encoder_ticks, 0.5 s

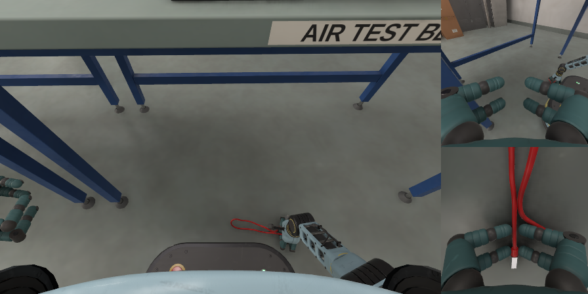R joints 1 14 -24 44 20 -41 18, 279 -270 -8, 1 0 -100, 99 -16 1, 8, tips 19 -11 108, 19 13 108, -19 13 108, -19 -12 108. L joints -53 15 65 130 121 -81 17, 264 363 537, 67 -66 -34, -70 -71 0, 26, tips 19 21 109, 19 -21 109, -19 -21 109, -19 21 109. Torso joints 238. Base. Head 0 57. Camera 119 2 925, 54 0 -84, 0 -100 0
2058,2204,1773,2548,2276,1587,2256,8,19,-11,108,19,13,108,-19,13,108,-19,-12,108,1441,2222,2786,3525,3430,1128,2241,26,19,21,109,19,-21,109,-19,-21,109,-19,21,109,238,0,0,2048,2048,2698

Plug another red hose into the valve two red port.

2068,2196,1771,2521,2278,1599,2250,0,19,-6,109,19,8,109,-19,14,109,-19,-13,109,1440,2223,2787,3527,3430,1128,2243,26,19,21,109,19,-22,109,-19,-22,109,-19,22,109,238,0,0,2048,2047,2697
